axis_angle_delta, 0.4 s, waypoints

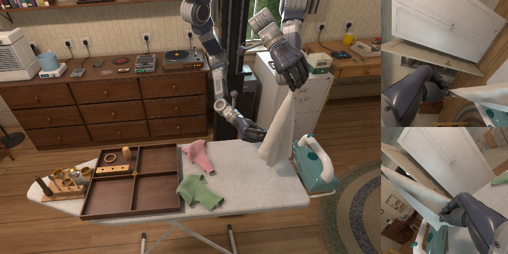R 458 27 1033, 42 90 -13, 91 -42 3, 0, tips 14 42 126, 21 52 126, 4 49 126, -12 47 122, -28 49 109. L 506 61 1271, 26 49 -83, -96 12 -23, 0, tips 15 -41 125, 23 -50 125, 4 -49 127, -13 -47 122, -28 -49 109. Base. Camera 1123 -302 1649, -77 3 -64, 8 100 -5

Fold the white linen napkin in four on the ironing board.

right position: -1.1 -2.4 1.9; rotation: -0.76 -0.17 0.63 10.2; thumb: 0.3 2.3 -0.8; index: -0.1 -1.3 -0.5; middle: 0.1 -0.7 -0.4; ring: 0.0 0.0 0.0; little: 0.0 0.0 0.0
left position: 0.9 0.9 0.1; rotation: -0.97 -0.21 0.14 7.1; thumb: 0.2 -2.1 -0.8; index: -0.3 1.1 -0.4; middle: 0.0 0.7 -0.3; ring: 0.0 -0.1 0.0
base: 0.0 0.0 0.0
